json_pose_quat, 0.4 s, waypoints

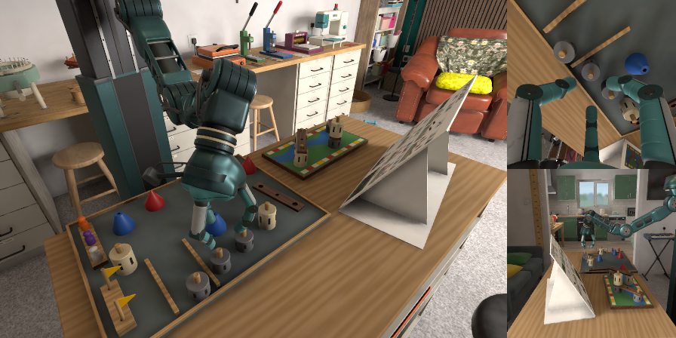R 580 -296 114, -1 0 -100, -18 98 0, 49, tips 0 -33 153, 28 16 152, -29 17 152. Base. Camera 829 -546 470, -47 68 -56, 83 56 -2
{"arm": {"position": [0.580, -0.296, 0.114], "rotation": [0.005, 0.092, -0.996, 0.000], "gripper": 0.049, "thumb": [0.000, -0.033, 0.153], "index": [0.028, 0.016, 0.152], "middle": [-0.029, 0.017, 0.152]}, "base": [0.000, 0.000, 0.000]}

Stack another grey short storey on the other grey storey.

{"arm": {"position": [0.579, -0.363, 0.093], "rotation": [0.006, 0.062, -0.998, -0.001], "gripper": 0.050, "index": [0.028, 0.017, 0.152]}}
